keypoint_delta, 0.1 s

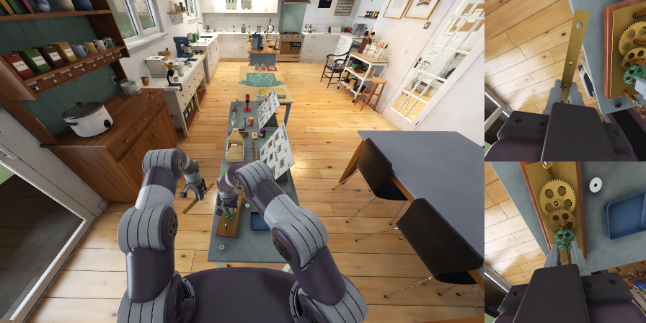R -67 766 422, 0 100 -1, 99 -1 -16, 24. L -230 745 492, 0 100 0, 83 0 -55, 18. Base. Camera 868, 0 70 72, 100 0 0

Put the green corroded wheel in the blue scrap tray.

R500517500505500501496500503 L500499500491501506509501494 B500500500
